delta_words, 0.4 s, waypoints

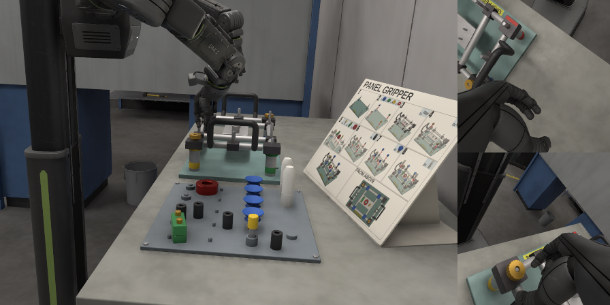R -57 239 1051, -1 100 0, -42 -1 91, 24, tips 13 15 104, 12 65 106, 5 37 62, -8 35 54, -18 33 48. L 33 162 1591, 23 69 68, 3 -71 71, 32, tips 12 -17 104, 20 -61 106, 5 -62 105, -8 -34 55, -18 -33 50. Base. Camera 364, 1 28 96, 100 -5 0

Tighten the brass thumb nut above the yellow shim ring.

R left 5 down 2 ccw 20 close 1t500500500i500500500m500500500r500499502l501500503 L right 0
